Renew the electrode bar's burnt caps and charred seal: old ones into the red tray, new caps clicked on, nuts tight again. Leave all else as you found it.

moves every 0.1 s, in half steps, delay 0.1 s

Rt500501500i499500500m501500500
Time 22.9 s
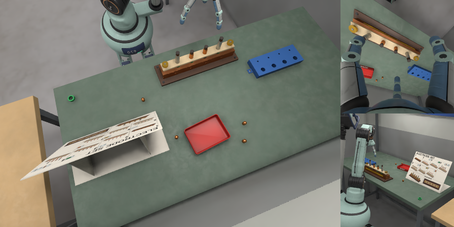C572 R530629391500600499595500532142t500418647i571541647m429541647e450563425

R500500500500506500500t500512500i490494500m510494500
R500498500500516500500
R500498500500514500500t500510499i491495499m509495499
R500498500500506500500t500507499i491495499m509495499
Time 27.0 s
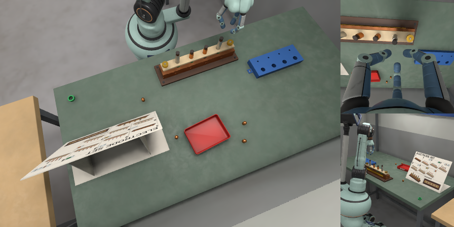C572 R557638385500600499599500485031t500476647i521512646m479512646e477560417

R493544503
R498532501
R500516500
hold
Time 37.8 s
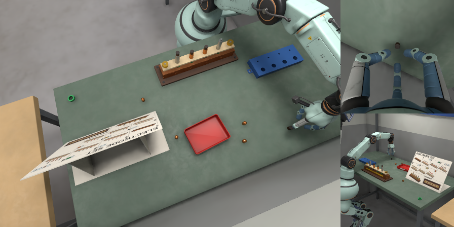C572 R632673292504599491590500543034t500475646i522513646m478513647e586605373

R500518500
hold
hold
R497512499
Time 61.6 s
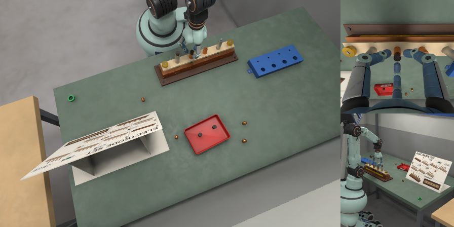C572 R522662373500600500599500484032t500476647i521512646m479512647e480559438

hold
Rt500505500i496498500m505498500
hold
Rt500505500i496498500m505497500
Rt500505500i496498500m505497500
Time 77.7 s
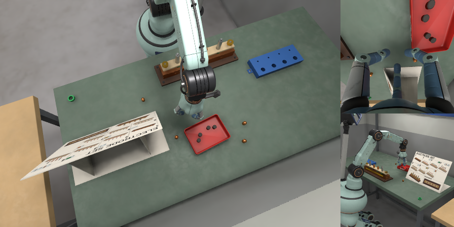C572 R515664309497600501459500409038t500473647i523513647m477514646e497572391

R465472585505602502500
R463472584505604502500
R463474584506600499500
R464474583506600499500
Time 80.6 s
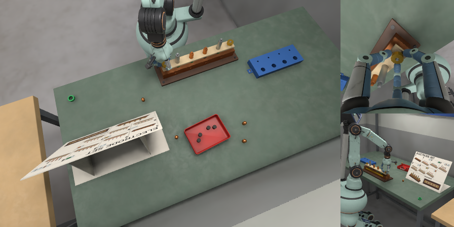C572 R491668362510599504450501586030t500478647i520511647m480512646e492559433

Rt500505500i495498500m504498500
Rt500500499i498499500m499500500
Rt500505497i494496497m506496497
Rt500510495i488493493m512492493
Rm512493494
hold
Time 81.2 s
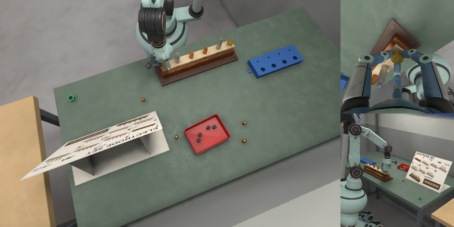C572 R491668362510599504450501586024t500480646i517510646m482511646e492559433

hold
R500500500495452498500i489494495
R500500500489402496500
R500500500488386497500t500510496m512494494
R500500500488382497500t500511496i488491494m514493494
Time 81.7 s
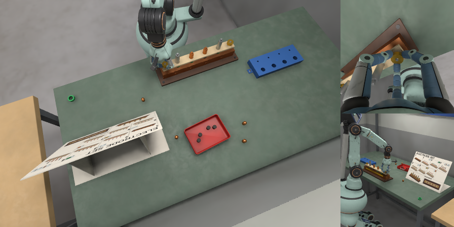C572 R491668362510599504416506553024t500480646i516510646m481510646e492559433

R500500500489384496500t500513495i487490493m516493493
R500500500489382496500t500513494i486490492
R500500500487384495500
R500500500487384495500t500514494
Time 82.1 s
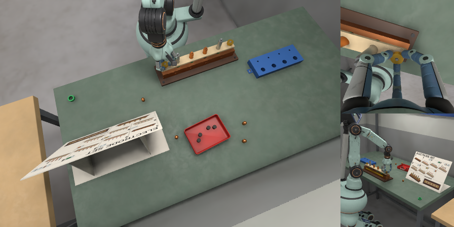C572 R492668362509599504403510479024t500480647i517510646m482509645e491559433

R500500500488384497500
R500500500488382497500
R499500498489384496500
R499500498489382496500
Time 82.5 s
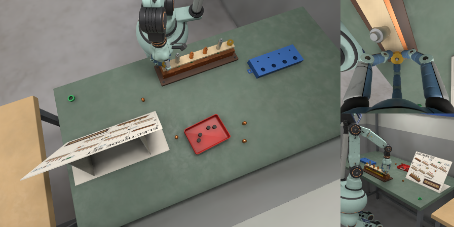C572 R492668362509600504455507411024t500480647i517510646m482510645e491559433

R499500498489384494500
R499500498487384495500
R499502498487382495500
R499502498487382495500
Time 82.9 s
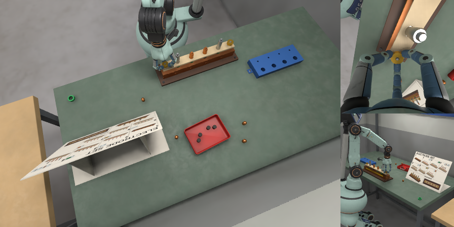C572 R491668362509599504552498414024t500480647i518509647m483510645e492559433

R501500497489384496500t500513494i484490490m513493494
R502500499489384496500t500510496i487492493m510494496
R502502499488384497500t500503499i496497498m504498499
R502500499489400496500t500499500i501500500m499500500
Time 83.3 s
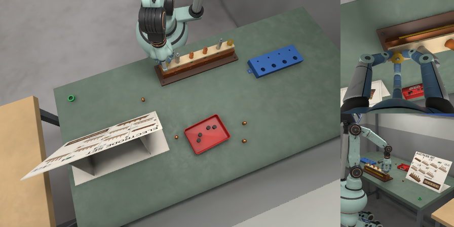C572 R491668362509599504599491486024t500481646i518510647m483511646e492559433

R502492499499482498500t500497500i503501500m498501500
R500486500507570501500t500496500i504502500m497502500
R500484500510608502500
R500488500512616503500m500501500
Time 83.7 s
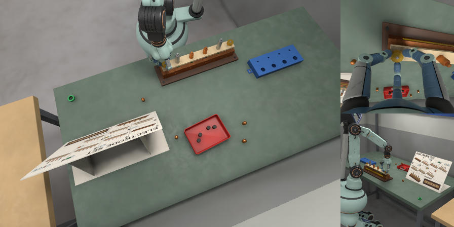C572 R492666362510599504598491480031t500477647i521511647m480512646e492559435

R499494498512618503500t500498500m499500500
R499498498512618503500
R500500500512616503500m499500501
R500500500512618503500m499501501
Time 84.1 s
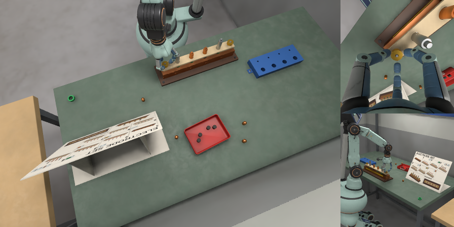C572 R491664362510599504546499411034t500474647i523512647m479512646e492559435

R500500500512616503500
R500500500511614504500
R500500500512618503500
R500500500512618503500
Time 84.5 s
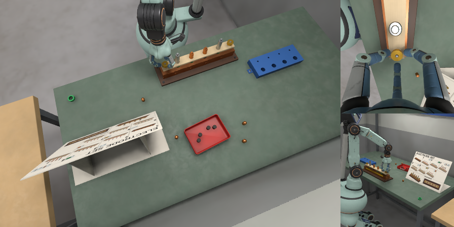C572 R491664362510599504461507408035t500474647i523512647m478513647e492559435

R500500500512618503500
R500500500511614504500
R500500500511614504500
R500500500512616503500
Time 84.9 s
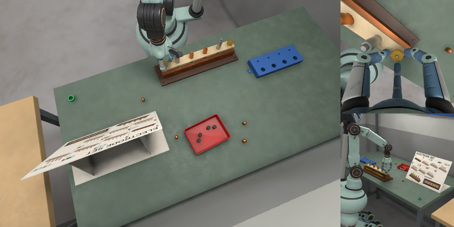C572 R491664362510599504407510464035t500474647i523512647m478513647e492559435

R500508500512618503500
R500514500512616503500t500505500i494498500m505497500
R501514502512614503500
R500512500511600504500t500505500i494497500m505497500
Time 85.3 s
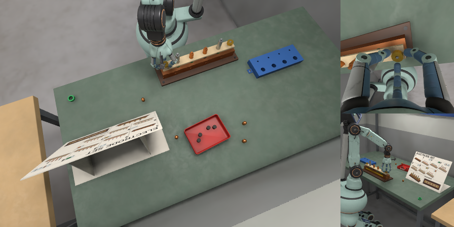C572 R491666362510599504419506559030t500477647i520511647m480512647e492559434

R500508500501520502500t500505500i494497499m500499499
R500504500493430499500t500503499i495497498m505496498
R500502500489392496500t500507496i490494494m512493494
R502502499489382496500t500512494i485490491m519491491
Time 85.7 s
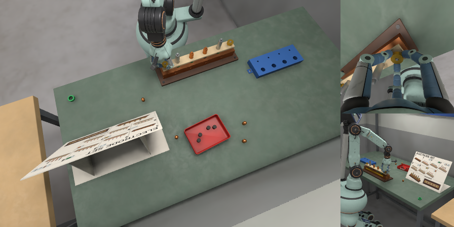C572 R491667362510599504416506554025t500479647i517511647m481510647e492559433

R503500501488384497500t500513494i485489491m519491490
R500500500488384497500
R500500500488382497500
R500500500489384496500m517492492
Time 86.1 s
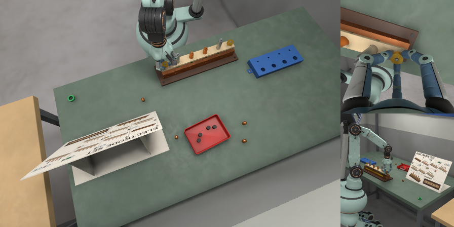C572 R491668362509600504406510468023t500480646i516509646m482509646e491559433

R500500500489384494500
R500500500489382494500
R500500500488382497500
R500500500488382497500
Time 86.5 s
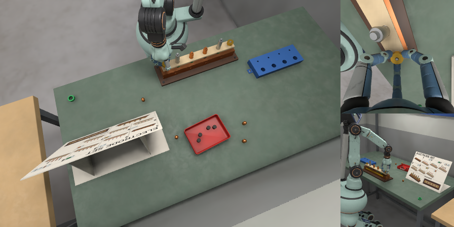C572 R492668362510599504466507406023t500480646i517509647m483510646e492559433

R500500500487382495500
R500500500489384494500i483491490
R500500500489386496500
R499500498488382497500
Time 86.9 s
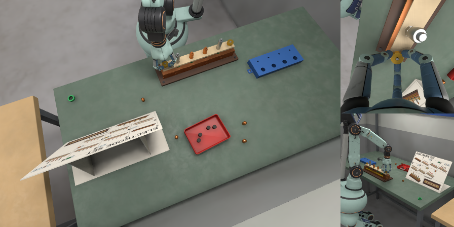C572 R492667362510599504541499409023t500480646i517509647m483510646e492559433

R499500498488382497500
R500500500489384496500
R501500497489384494500
R501500497489384494500t500509497i486492493m512493495
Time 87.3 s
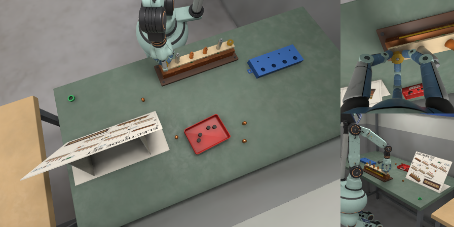C572 R491667362509599504599491486023t500481646i517510647m483511646e492559433

R500500500488382497500t500503499i495497498m504498498
R500500500488390497500t500499500i501500500m499500500
R502500499494434496500t500496500i503501500m498501499
Rt500496500i504501499m497502499
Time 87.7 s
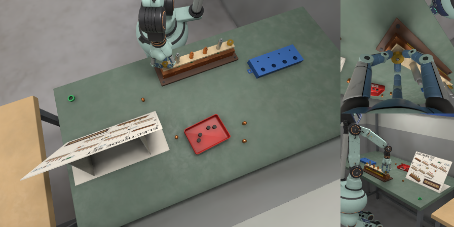C572 R491667362510599503577490563027t500479646i519511648m481511647e492559433

R500500500500496500500t500497500
Rt500499500i503501500
R500498500500508500500t500499500
R500492500505550502500i501501500m499500501
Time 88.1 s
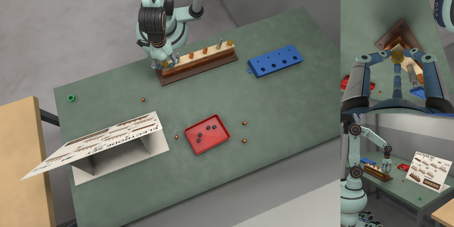C572 R492667362510599504574490566033t500476646i522512647m479513646e492559433

R500486500510594502500t500499501
R500484500511612504500t500499501
R500488500512616503500
R500494500512618503500
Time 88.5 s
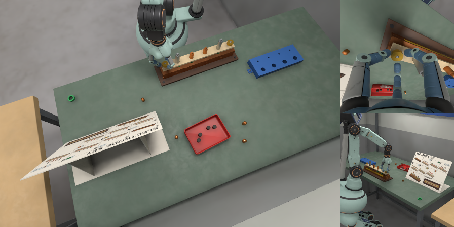C572 R491665362510599504599490514035t500475647i523513647m478513647e492559435

R499498498512618503500
R499500498512618503500
R500500500512618503500
R500500500512616503500
